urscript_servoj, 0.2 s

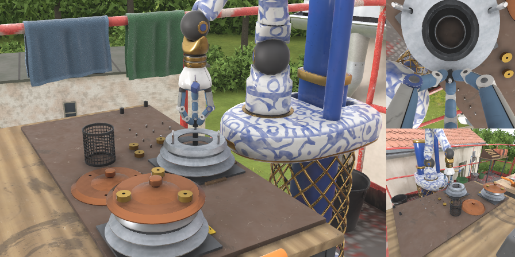R joints -61 5 -52 135 6 43 64, 353 54 923, 0 1 -100, 50 -86 -1, 9, tips 0 -14 146, 10 6 145, -10 6 146. Torso joints 494. Base. Camera 955 1092 1361, -46 -81 -36, -87 50 0
servoj([-1.0626, 0.0799, -0.9099, 2.3527, 0.1007, 0.7438, 1.1232])
rq_move(240)
set_thumb([0.000, -0.014, 0.146])
set_index([0.010, 0.006, 0.145])
set_middle([-0.010, 0.006, 0.146])
set_torso([0.494])
set_base([0.000, 0.000, 0.0000])

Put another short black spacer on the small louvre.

servoj([-1.0694, 0.1194, -0.9258, 2.3642, 0.1538, 0.7109, 1.0728])
rq_move(243)
set_thumb([0.000, -0.015, 0.146])
set_index([0.011, 0.006, 0.145])
set_middle([-0.011, 0.006, 0.146])
set_base([0.000, 0.000, -0.0001])
